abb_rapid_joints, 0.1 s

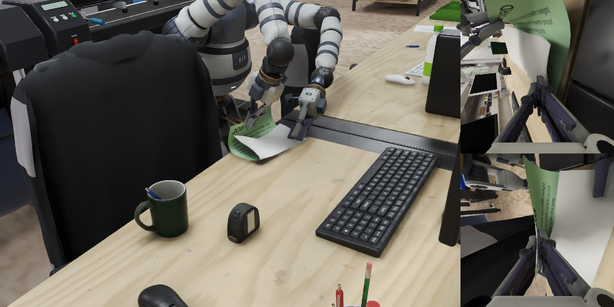R joints 143 -11 -31 97 24 -71 61, 319 -305 71, -43 4 -90, 90 -9 -43, 2. L joints 102 1 60 77 21 -9 -17, 420 -223 18, 9 -89 -45, -6 45 -89, 0. Torso joints 428. Camera 982 -1301 594, -53 71 -46, 81 58 -4
T_ROB_R: MoveAbsJ [143.2,-11.2,-30.8,96.6,24.1,-71.2,60.6], vmax, fine, tool0;
T_ROB_R: g_MoveTo 1.5;
T_ROB_L: MoveAbsJ [101.8,1.0,59.9,77.0,20.8,-9.2,-17.2], vmax, fine, tool0;
T_ROB_L: g_MoveTo 0.0;
Set_torso [428.4];

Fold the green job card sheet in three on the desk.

T_ROB_R: MoveAbsJ [142.7,-10.8,-30.9,95.4,23.8,-72.3,60.7], vmax, fine, tool0;
T_ROB_R: g_MoveTo 0.3;
T_ROB_L: MoveAbsJ [101.6,0.9,59.9,76.8,20.8,-9.3,-17.2], vmax, fine, tool0;
